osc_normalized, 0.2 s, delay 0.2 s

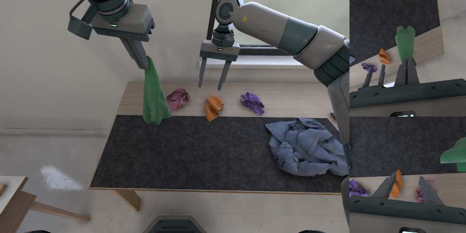R 635 -149 254, -10 6 -99, 20 98 4, 70. L 543 96 402, 40 -12 -91, 32 95 1, 2. Base. Head 0 49. Camera 134 0 629, 66 0 -75, 0 -100 0

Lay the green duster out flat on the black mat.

[-0.041, -0.033, -0.024, 0.045, 0.102, -0.190, -0.09, -0.005, -0.002, 0.009, 0.011, 0.011, -0.119, 1.00, 0.000, 0.000, 0.000, 0.000, 0.000]
